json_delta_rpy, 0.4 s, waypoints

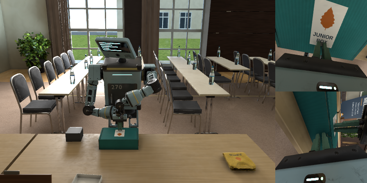R 340 -10 59, 93 0 -37, 37 1 93, 8. L 407 -8 101, -1 0 -100, -1 -100 0, 8. Base. Camera 2158 99 941, -96 2 -29, 2 100 1

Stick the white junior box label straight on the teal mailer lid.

{"right": {"position": {"x": 1.1, "y": 0.0, "z": -0.4}, "rotation": {"roll": 0.0, "pitch": 0.1, "yaw": 0.0}}, "left": {"position": {"x": 0.0, "y": 0.0, "z": 9.0}, "rotation": {"roll": -0.1, "pitch": 0.7, "yaw": -0.5}, "grip": 0.08}, "base": {"forward": 0.1, "left": 0.2, "turn_left": 0.0}}
